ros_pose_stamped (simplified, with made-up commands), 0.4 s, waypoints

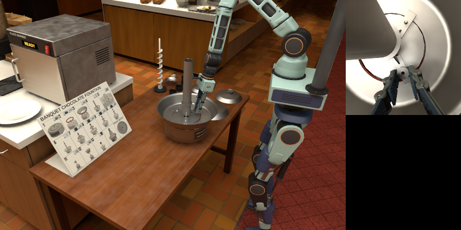R 434 60 139, 18 11 -98, 52 -85 1, 23. Base. Camera 151 1313 923, 27 -80 -54, -95 -33 1
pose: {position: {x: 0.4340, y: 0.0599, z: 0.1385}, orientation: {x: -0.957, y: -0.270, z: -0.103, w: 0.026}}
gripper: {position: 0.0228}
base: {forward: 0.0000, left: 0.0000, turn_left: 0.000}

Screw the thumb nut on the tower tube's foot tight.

pose: {position: {x: 0.4375, y: 0.0616, z: 0.1385}, orientation: {x: -0.993, y: -0.025, z: -0.113, w: 0.000}}
gripper: {position: 0.0179}
base: {forward: 0.0002, left: 0.0001, turn_left: 0.000}
